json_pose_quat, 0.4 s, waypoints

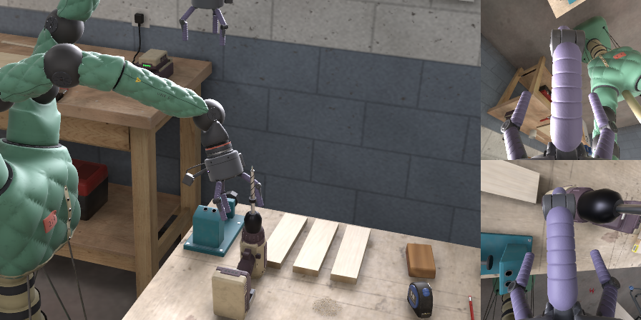R 722 -82 151, 40 -23 -89, 63 -63 45, 101. L 536 201 474, 0 0 -100, 0 -100 0, 102. Camera 1226 -1658 1120, -27 85 -45, 95 32 2
{"right": {"position": [0.722, -0.082, 0.151], "rotation": [0.191, 0.892, 0.385, 0.142], "gripper": 0.101}, "left": {"position": [0.536, 0.201, 0.474], "rotation": [0.000, 1.000, 0.000, -0.001], "gripper": 0.102}}

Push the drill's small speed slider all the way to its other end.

{"right": {"position": [0.732, -0.085, 0.099], "rotation": [0.188, 0.886, 0.398, 0.147], "gripper": 0.071}, "left": {"position": [0.536, 0.200, 0.473]}}
